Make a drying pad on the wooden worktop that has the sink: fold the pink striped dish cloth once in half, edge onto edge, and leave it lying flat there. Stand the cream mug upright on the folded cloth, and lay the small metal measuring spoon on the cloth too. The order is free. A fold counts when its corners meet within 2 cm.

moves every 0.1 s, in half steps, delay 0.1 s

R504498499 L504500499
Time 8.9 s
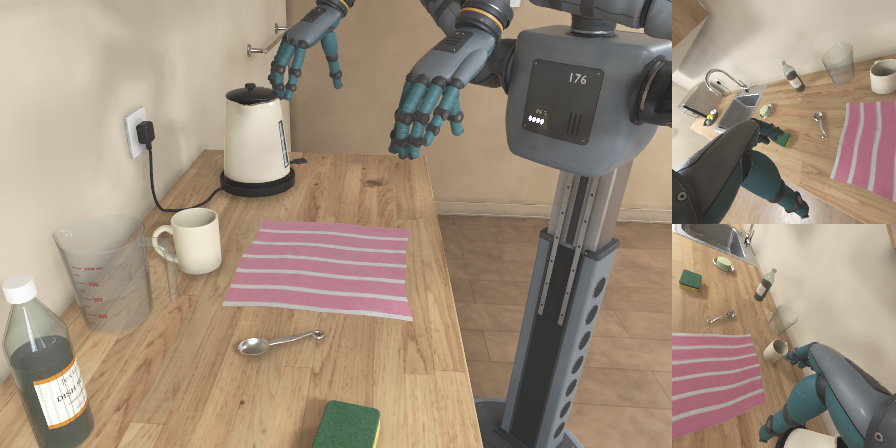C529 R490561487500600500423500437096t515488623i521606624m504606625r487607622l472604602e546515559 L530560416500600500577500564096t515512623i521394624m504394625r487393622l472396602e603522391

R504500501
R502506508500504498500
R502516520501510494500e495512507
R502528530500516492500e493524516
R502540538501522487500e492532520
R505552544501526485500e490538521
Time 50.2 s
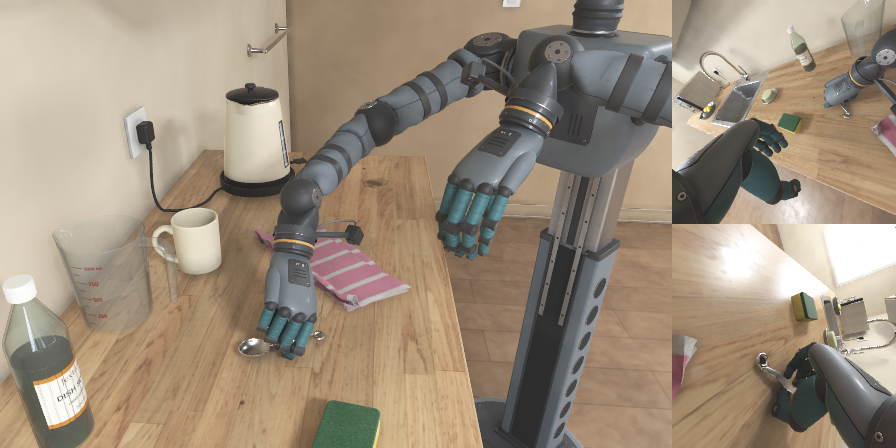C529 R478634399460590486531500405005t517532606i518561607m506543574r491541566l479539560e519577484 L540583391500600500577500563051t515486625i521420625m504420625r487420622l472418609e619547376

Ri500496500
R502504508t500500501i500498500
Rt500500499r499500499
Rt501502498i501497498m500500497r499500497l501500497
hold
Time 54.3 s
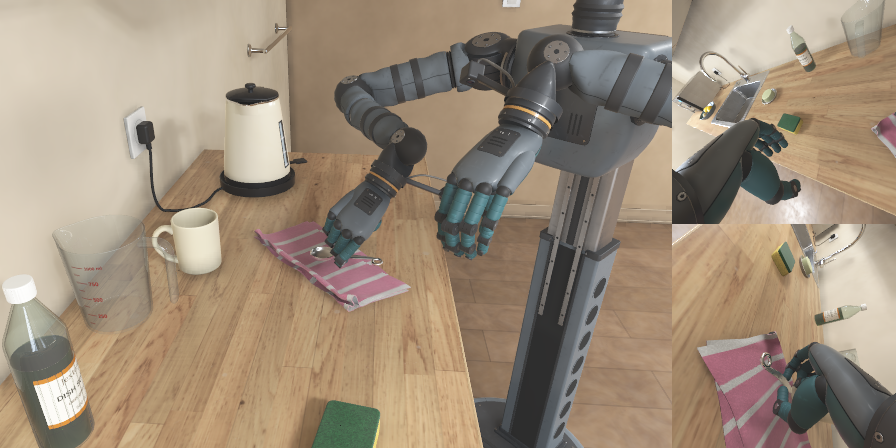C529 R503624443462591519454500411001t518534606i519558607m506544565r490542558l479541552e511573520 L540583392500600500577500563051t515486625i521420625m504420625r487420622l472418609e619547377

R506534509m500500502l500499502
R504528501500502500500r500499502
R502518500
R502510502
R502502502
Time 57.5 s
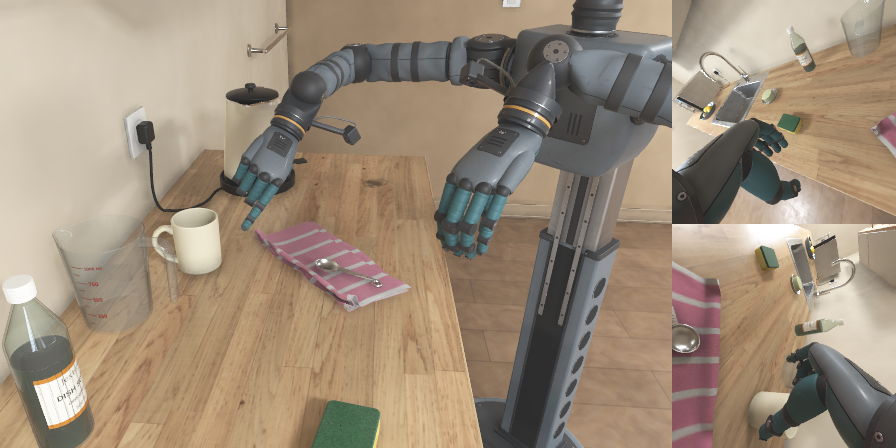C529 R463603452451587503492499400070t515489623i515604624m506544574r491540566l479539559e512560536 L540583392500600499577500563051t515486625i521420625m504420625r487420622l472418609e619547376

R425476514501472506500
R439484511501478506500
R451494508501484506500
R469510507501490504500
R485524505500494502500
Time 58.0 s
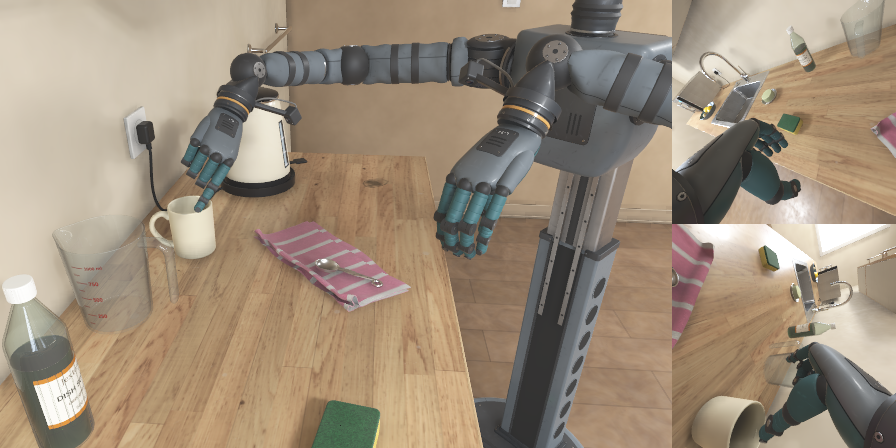C529 R443597455448585493513500401071t515488623i515604624m506544574r491540566l479539559e510559527 L540583392501600499577500563051t515486625i521420625m504420625r487420622l472418609e619547376

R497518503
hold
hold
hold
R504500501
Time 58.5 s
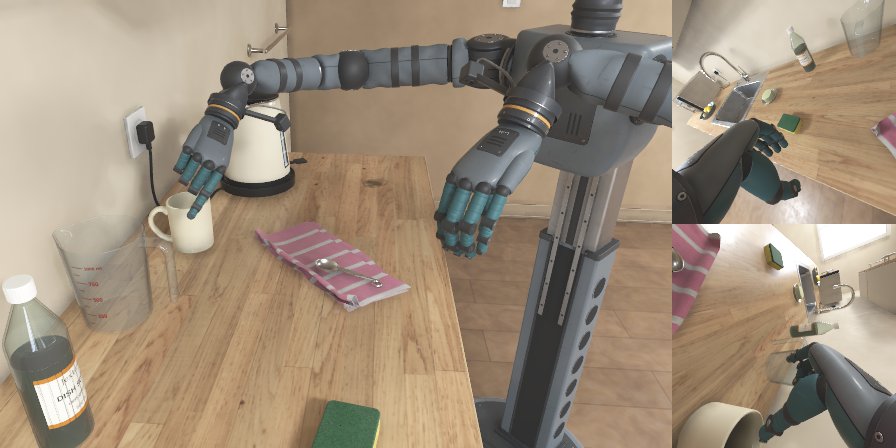C529 R440601455448585491516500401071t515488623i515604624m506544574r491540566l479539559e510561524 L540583392500600499577500563051t515486625i521420625m504420625r487420622l472418609e619547376

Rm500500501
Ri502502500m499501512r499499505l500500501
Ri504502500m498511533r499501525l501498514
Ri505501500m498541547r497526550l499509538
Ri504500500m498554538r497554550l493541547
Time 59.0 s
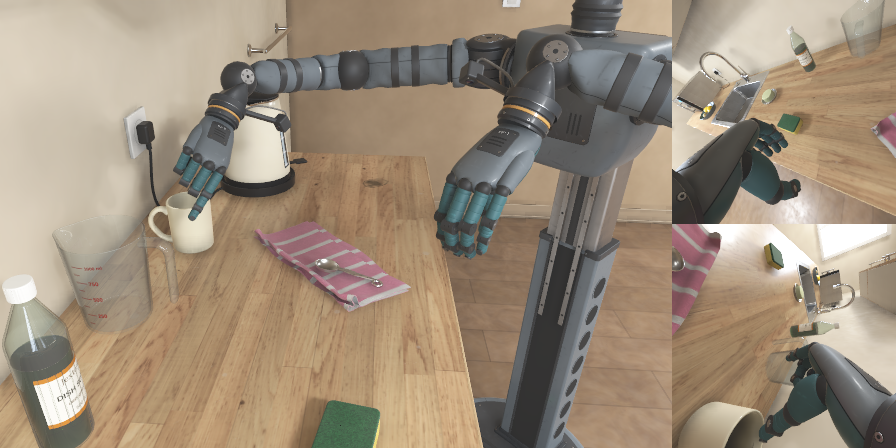C529 R440601455448585491516500401074t515488623i518606624m505548598r490538583l480537568e510561525 L540583392501600499577500563051t515486625i521420625m504420625r487420622l472418609e619547376

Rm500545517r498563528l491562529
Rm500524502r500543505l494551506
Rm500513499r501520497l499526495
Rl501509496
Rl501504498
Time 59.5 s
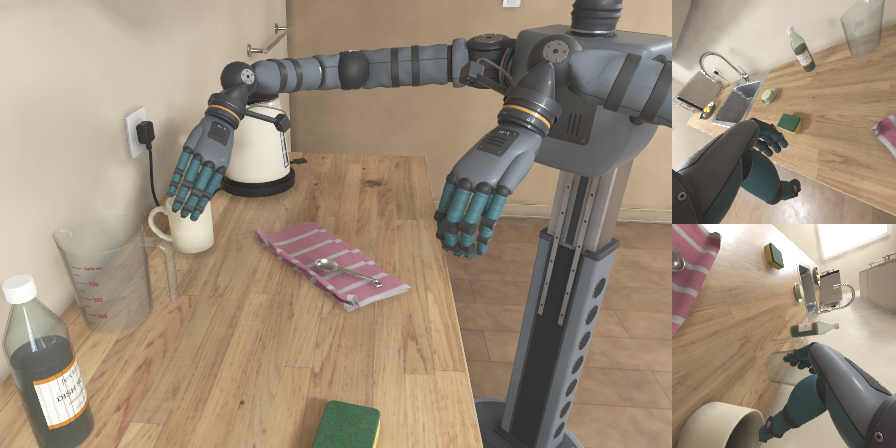C529 R440601455448585491516500401096t515488623i521601626m504602625r488604622l472598605e510561525 L540583392501600499577500563051t515486625i521420625m504420625r487420622l472418609e619547376

Rr500501500l500504498
hold
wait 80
R497500517500502502500
R491502535501506504500
R486504548499510504500
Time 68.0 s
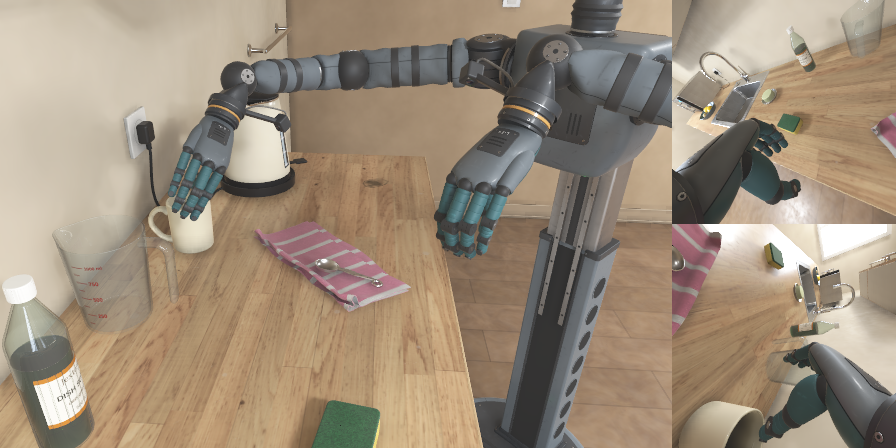C529 R439601457447585492515500401096t515488623i521601626m504606625r488607621l472604602e510561525 L540583392501600499577500563051t515486625i521420625m504420625r487420622l472418609e619547376

R483506553499510506500
R483508555499512506500e505496525
R484514550499512504500e507500521
R491530535
R497548517500502502500
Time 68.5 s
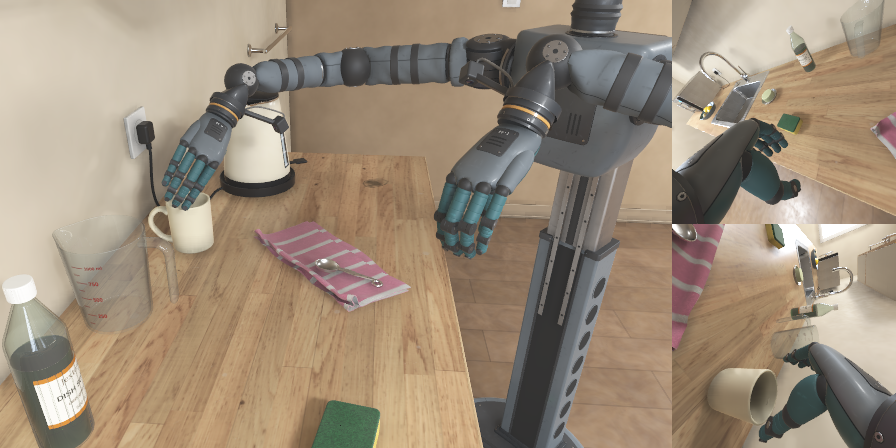C529 R434603471443582497505500400096t515488623i521601626m504606625r488607621l472604602e512562534 L540583392501600499577500563051t515486625i521420625m504420625r487420622l472418609e619547376

R501548504
R504542499
R506532499
R504522501
R504510501
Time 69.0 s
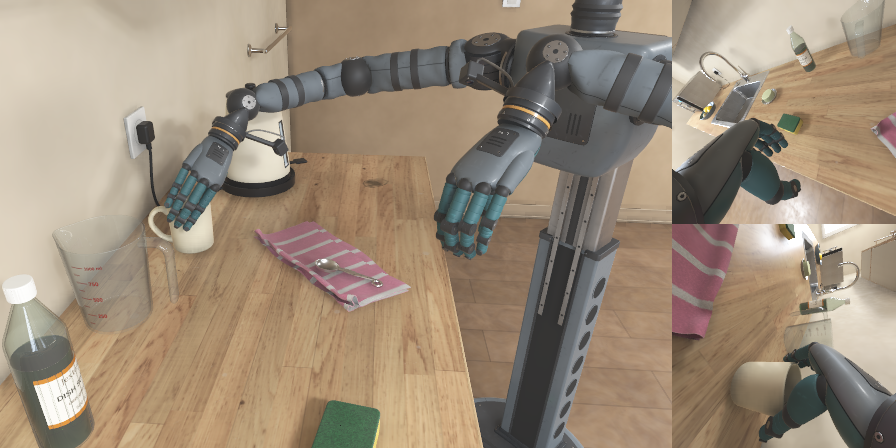C529 R433615473442582497504500400096t515488623i521601626m504606625r488607621l472604602e513567533 L540583392501600499577500563051t515486625i521420625m504420625r487420622l472418609e619547376

hold
hold
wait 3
R506498499
hold
hold
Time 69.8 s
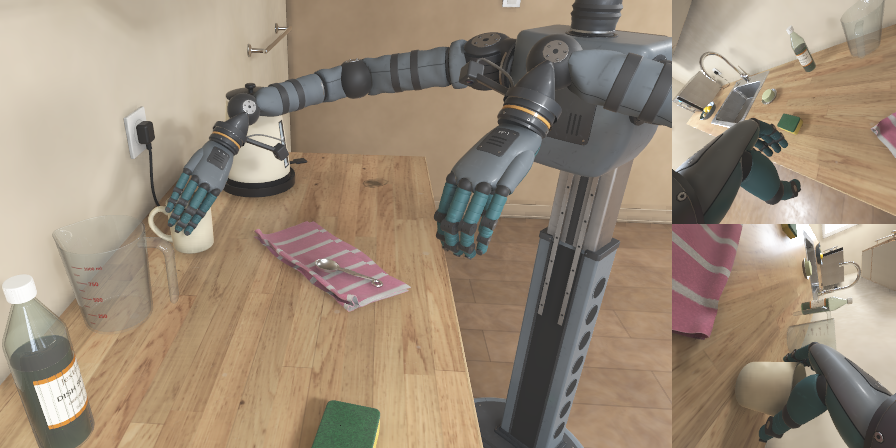C529 R433617473442582497504500400096t515488623i521601626m504606625r488607621l472604602e513567533 L540583392501600499577500563051t515486625i521420625m504420625r487420622l472418609e619547376

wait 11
Rt500507502i500501500m500497501r500497500l500499501
Rt500512501i500495499m500491500r500492500l500495503
Rt500515501i500491500m500488500r500488500l500492504
Rt500511500i500490500m500489500r500488500l500492504
Rt500509500i500489500m500488500r500488500l501492504
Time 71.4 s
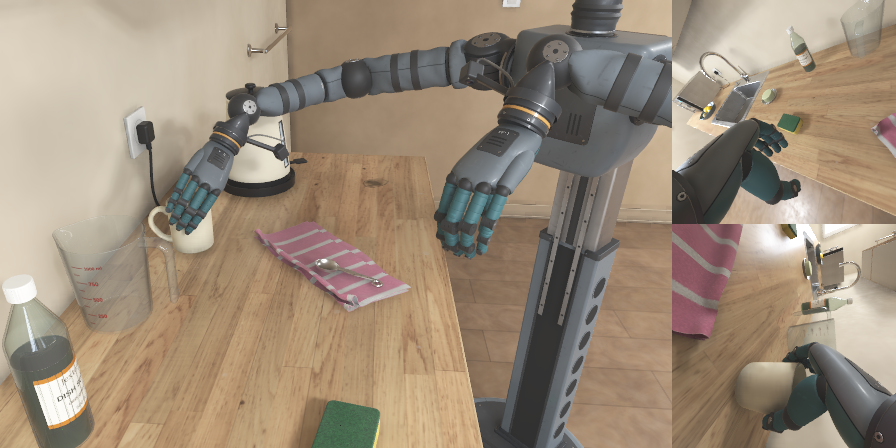C529 R433617473442582497504500400082t515499625i521596626m504598625r488599621l472600605e513567533 L540583392501600499577500563051t515486625i521420625m504420625r487420622l472418609e619547376

Rt499502500i500501500m500501500r500495500
Rt500511501i500497501m500501500
Rt500522500i500493501m500499500
R506496499t501526499i500487501m500495500
R506484499t501523499m500494500r500496500
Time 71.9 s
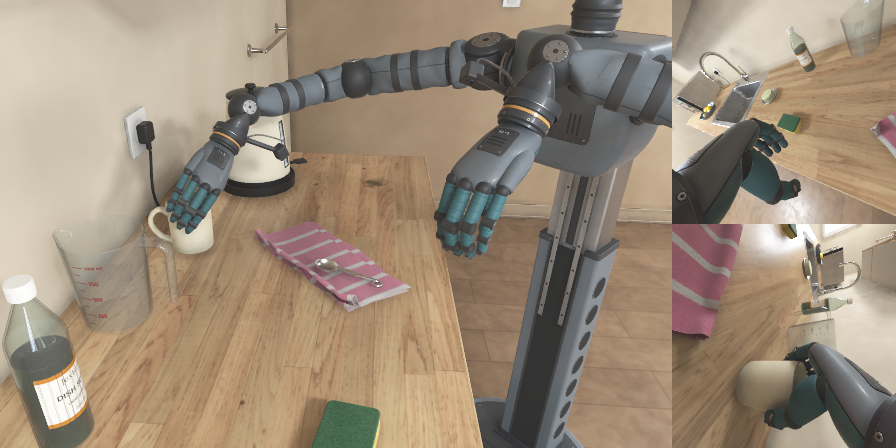C529 R433617473442582497504500400072t515506625i521593626m504594625r488591621l473592608e513567533 L540583392501600499577500563051t515486625i521420625m504420625r487420622l472418609e619547376

R506470499t501523498i500484500m500492500r500495500l500499501
R510456498t500523498
R518448498r500495500
R526450497t499524498
R529460494
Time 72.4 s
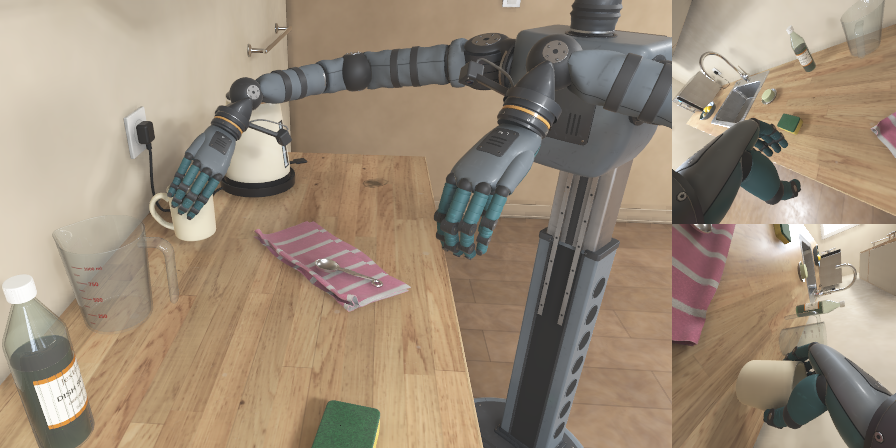C529 R435608473442582497504500400071t517506625i521592626m504593626r488589621l473589609e513564536 L540583392501600499577500563051t515486625i521420625m504420625r487420622l472418609e619547376

R521478493
hold
hold
Rt498524497i499485500
R504496501
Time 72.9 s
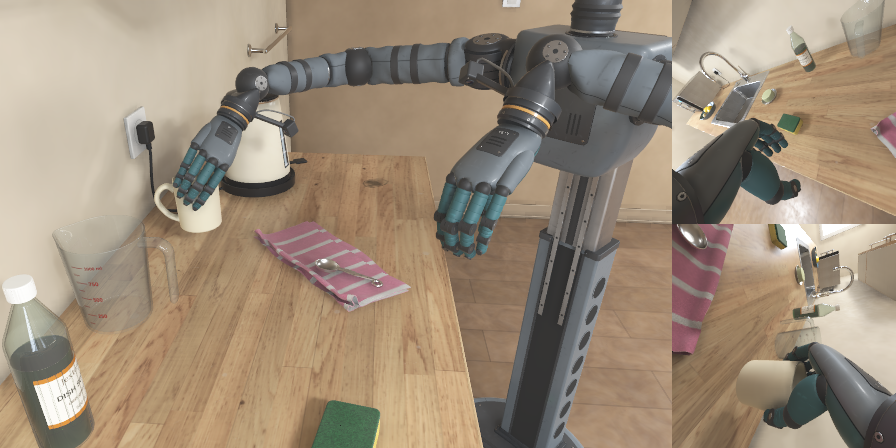C529 R438605472442582497504500400071t517506625i521592626m504592626r488589621l473589609e514562539 L540583392501600499577500563051t515486625i521420625m504420625r487420622l472418609e619547376

R515494501
R535494501500504500500
R553496501500508500500
R569496500500510500500
R580496500500512500500
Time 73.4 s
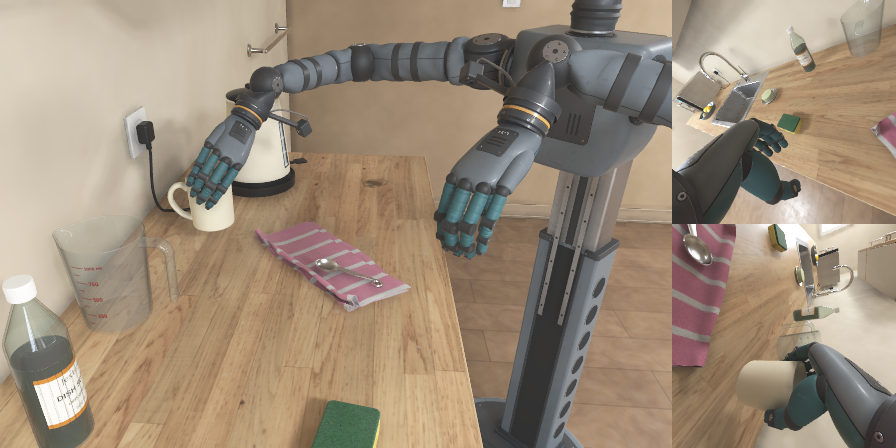C529 R446604472442582500500500400071t516506625i521592626m504592626r488589621l473589609e516561543 L540583392501600499577500563051t515486625i521420625m504420625r487420622l472418609e619547376

R584496499500512500500
R586496500500512500500
R586496500500512500500
R584496499500512500500
R580496500500512498500
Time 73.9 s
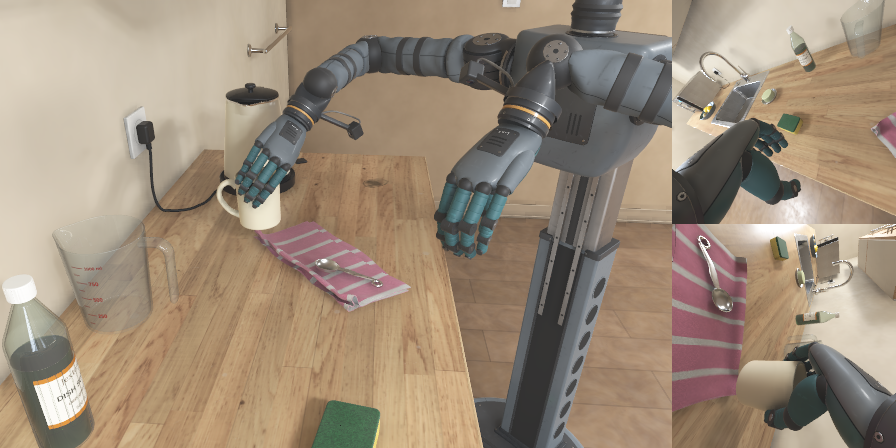C529 R468604472442581506489500401071t516506625i521592626m504592626r488589621l473589609e522559554 L540583392501600499577500563051t515486625i521420625m504420625r487420622l472418609e619547376

R576500500500512498500
R567510500500512500500
R553522499500510500500
R538532498t498524498m501494499
R524536499
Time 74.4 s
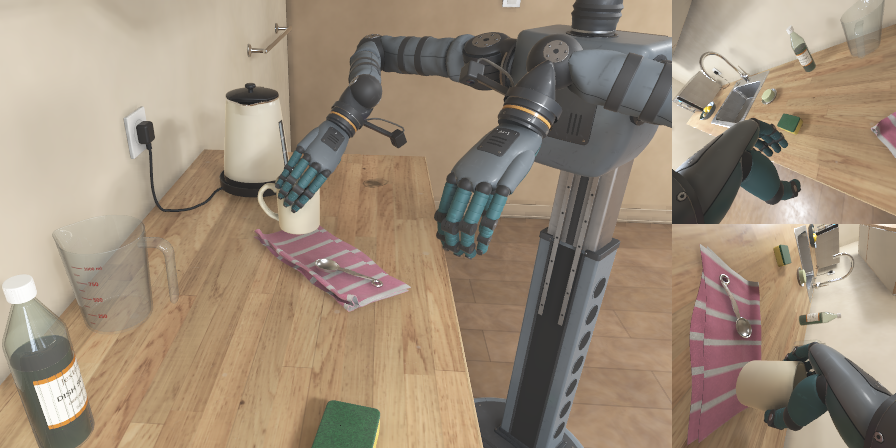C529 R485607472444582512479500402071t516506625i521592626m504592626r488589621l473589609e524559556 L540583392501600499577500563051t515486625i521420625m504420625r487420622l472418609e619547377

R512532499500502500500
R506528501
R504520501
R504512501
hold
